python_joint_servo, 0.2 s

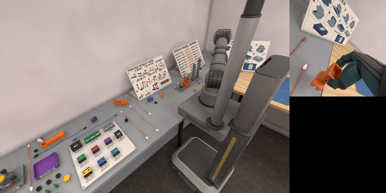R joints 60 41 -6 90 -48 33 85, 223 -512 149, -3 0 -100, -37 -93 1, 36, tips 12 14 104, 20 63 105, 6 63 105. Torso joints 586. Base. Camera -232 697 785, 65 -43 -62, -62 -78 -11
arm.servo_j([1.048, 0.712, -0.101, 1.573, -0.844, 0.575, 1.488])
arm.gripper.move(0.036)
arm.move_thumb(0.012, 0.014, 0.104)
arm.move_index(0.020, 0.063, 0.105)
arm.move_middle(0.006, 0.063, 0.105)
torso.move(0.586)
base.move(0.000, 0.000, 0.000)

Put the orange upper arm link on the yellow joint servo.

arm.servo_j([1.080, 0.492, -0.034, 1.749, -0.829, 0.541, 1.281])
arm.gripper.move(0.021)
arm.move_thumb(0.014, 0.035, 0.099)
arm.move_index(0.019, 0.051, 0.103)
arm.move_middle(0.005, 0.053, 0.102)
